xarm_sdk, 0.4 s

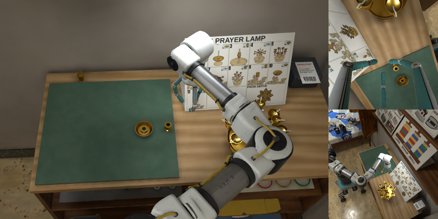R 594 -395 135, 0 0 -100, -56 83 -1, 42, tips 0 -27 200, 23 14 200, -24 14 199. Base. Camera -124 -221 1183, 55 -6 -83, -7 -100 3
arm.set_servo_cartesian([594.1, -395.2, 134.7, -179.6, 0.1, -146.2])
arm.set_gripper_position(202)
arm.move_thumb(0.0, -27.1, 199.7)
arm.move_index(23.2, 13.8, 199.9)
arm.move_middle(-23.8, 13.7, 199.3)
base.move(0.0, 0.0, 0.0)

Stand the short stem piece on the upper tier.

arm.set_servo_cartesian([564.3, -321.2, 83.2, -180.1, 0.2, -146.2])
arm.set_gripper_position(203)
arm.move_thumb(0.0, -27.2, 199.6)
arm.move_index(22.8, 13.3, 199.6)
arm.move_middle(-24.0, 13.5, 199.6)
base.move(-0.1, -0.1, 0.0)
